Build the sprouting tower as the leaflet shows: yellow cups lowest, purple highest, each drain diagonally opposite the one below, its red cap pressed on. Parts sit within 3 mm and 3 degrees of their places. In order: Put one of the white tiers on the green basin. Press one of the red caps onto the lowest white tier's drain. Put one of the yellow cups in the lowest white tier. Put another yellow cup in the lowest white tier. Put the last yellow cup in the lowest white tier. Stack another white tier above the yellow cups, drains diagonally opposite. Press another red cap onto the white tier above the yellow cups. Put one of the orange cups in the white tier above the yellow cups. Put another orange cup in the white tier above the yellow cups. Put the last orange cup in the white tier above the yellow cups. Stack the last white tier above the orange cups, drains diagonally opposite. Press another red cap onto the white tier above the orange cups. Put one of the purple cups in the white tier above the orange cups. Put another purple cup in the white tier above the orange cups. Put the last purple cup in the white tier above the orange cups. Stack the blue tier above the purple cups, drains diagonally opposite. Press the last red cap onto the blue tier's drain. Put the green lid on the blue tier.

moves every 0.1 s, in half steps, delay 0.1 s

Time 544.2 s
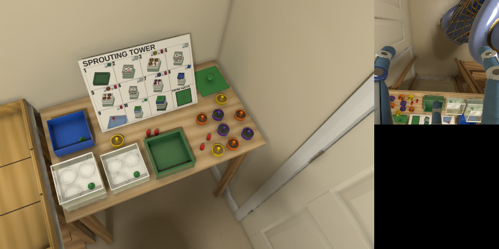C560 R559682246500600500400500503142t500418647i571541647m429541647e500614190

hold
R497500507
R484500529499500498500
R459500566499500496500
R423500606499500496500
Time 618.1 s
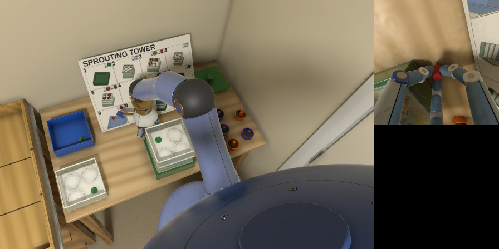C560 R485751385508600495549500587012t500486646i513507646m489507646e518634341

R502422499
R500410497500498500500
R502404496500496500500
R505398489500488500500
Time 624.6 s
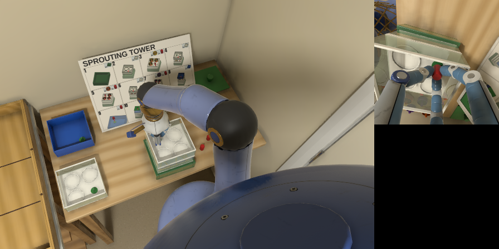C560 R495728366509600501487500599012t500486646i513508646m489507646e533617316

R500512500
R499514498
R499516498
hold
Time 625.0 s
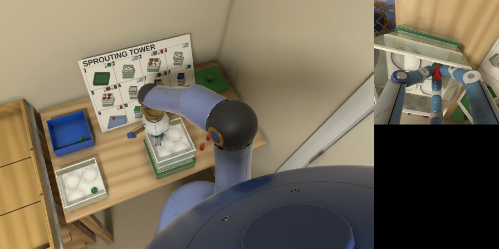C560 R495729366507600502487499599012t500486646i512508646m489507646e533617317

Ri482489488m519489487
R498506501
R498500501
R500498500
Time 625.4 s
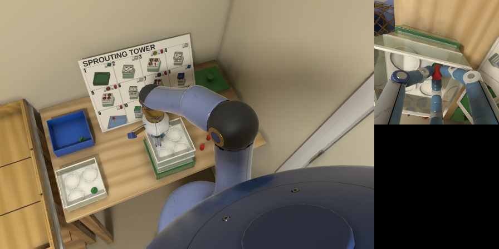C560 R495729366507600502487499599012t500486646i512508646m489506646e533617316

R500494500
hold
hold
hold
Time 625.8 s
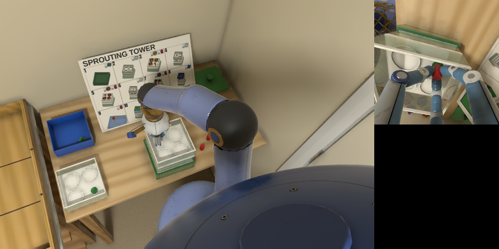C560 R495729366508600501487500599012t500486646i513508646m489506646e533617316

R500498500
R500496500
hold
hold
hold
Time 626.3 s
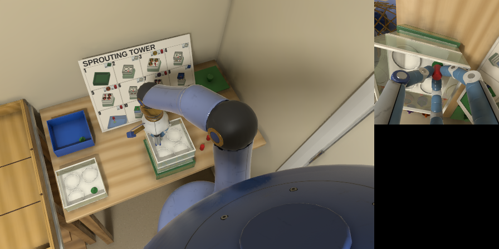C560 R495728366509600501487500599012t500486646i513508646m489506646e533617316

R500492500
R500484500
R500480500
R500482500
hold
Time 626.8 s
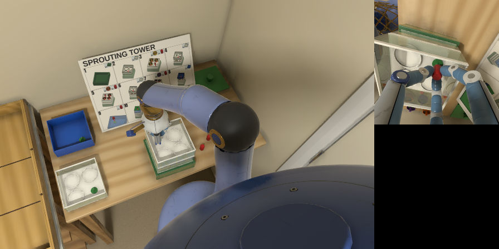C560 R495725366509600501487500599012t500486646i513508646m489506646e534617314

R500496500
hold
hold
R500506500
R501512502
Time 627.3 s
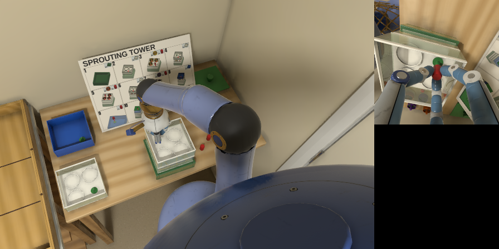C560 R495724366509600501487500599012t500486646i513508646m489506646e534617314

R501516502
R500514500
R500512500
R500508500
